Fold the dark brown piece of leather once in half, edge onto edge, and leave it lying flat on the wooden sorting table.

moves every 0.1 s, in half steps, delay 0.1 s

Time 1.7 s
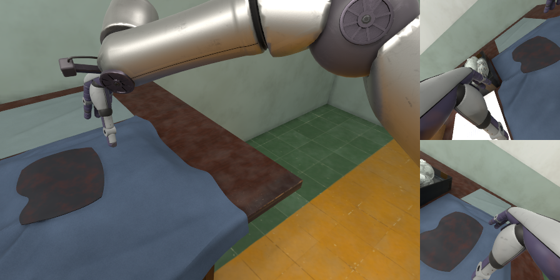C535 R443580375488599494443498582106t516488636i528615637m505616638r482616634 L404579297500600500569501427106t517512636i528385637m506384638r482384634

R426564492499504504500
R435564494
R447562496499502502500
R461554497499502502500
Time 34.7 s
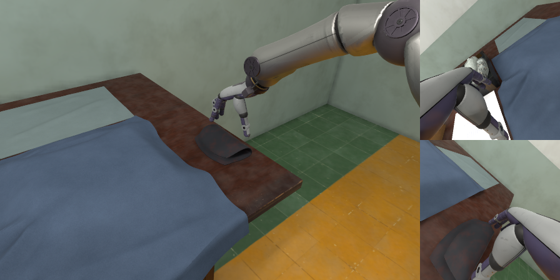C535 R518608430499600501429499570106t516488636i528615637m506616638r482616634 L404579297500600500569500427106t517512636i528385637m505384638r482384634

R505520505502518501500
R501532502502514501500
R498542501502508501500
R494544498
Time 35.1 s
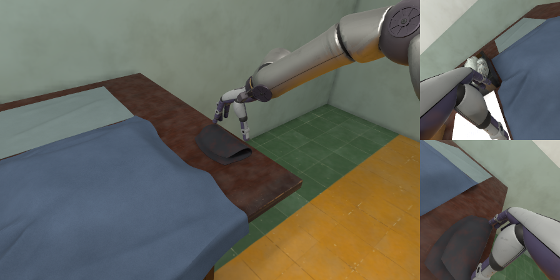C535 R519612431499600501438499579106t516488636i528615637m506616638r482616634 L404579297500600500569500427106t517512636i528385637m506384638r482384634

R491534493
R490520491499496502500
R490510491499492502500
R490502491502492501500
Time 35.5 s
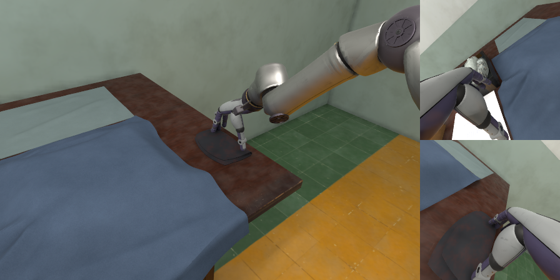C535 R518620429500600501439499579106t516488636i528615637m505616638r482616634 L404579297500600500569500427106t517512636i528385637m505384638r482384634

R491500493500492500500
R493500494500492500500
R491500493500492500500
R493500494500492500500
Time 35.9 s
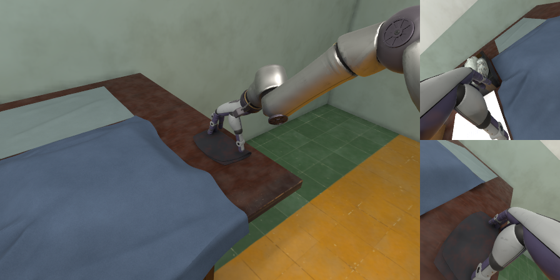C535 R516620428499600502434498575106t517488636i528615637m505616638r482616634 L404579297500600500569500427106t517512636i528385637m505384638r482384634

R493500494498492499500
R496502493498492499500
R494502492498492499500
R495500495498494499500
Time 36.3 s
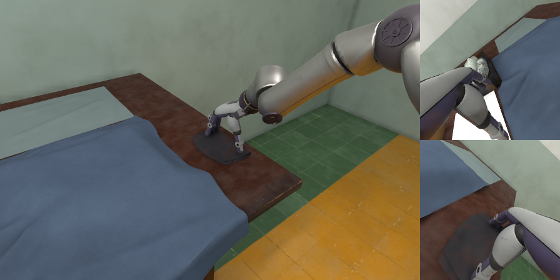C535 R514620426499600502430498571106t516488636i528615637m505616638r482616634 L404579297500600500569500427106t517512636i528385637m506384638r482384634

hold
hold
hold
R501494502502502501500
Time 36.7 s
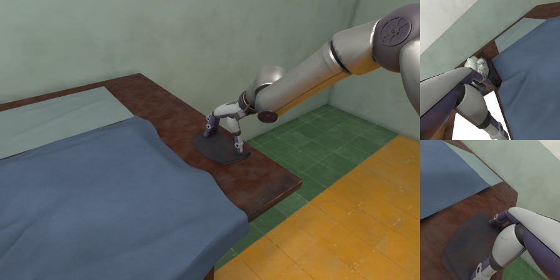C535 R514620425499600502428498570106t516488636i528615637m505616638r482616634 L404579297500600500569500427106t517512636i528385637m506384638r482384634

R500492500
R501492496
R499492496
R501490498
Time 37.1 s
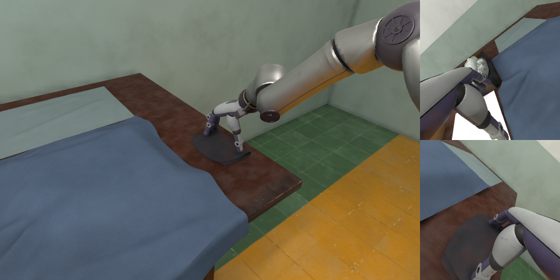C535 R514619425499600503429497570106t517488636i528615637m506616638r482616634 L404579297500600500569500427106t517512636i528385637m505384638r482384634

R500488500
R502486501
R500484500
R499478498
